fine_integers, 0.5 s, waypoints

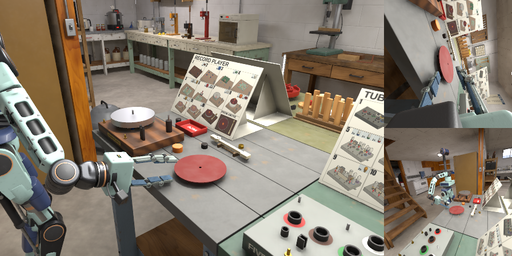R 348 -650 50, 96 -7 -26, 26 -3 97, 50. Base. Camera -22 -1247 487, 56 72 -40, 79 -61 0
34791,-64990,4997,14460,13306,10358,5005,0,0,0

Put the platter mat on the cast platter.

36207,-65221,4238,14471,13295,10334,5003,4,-16,0
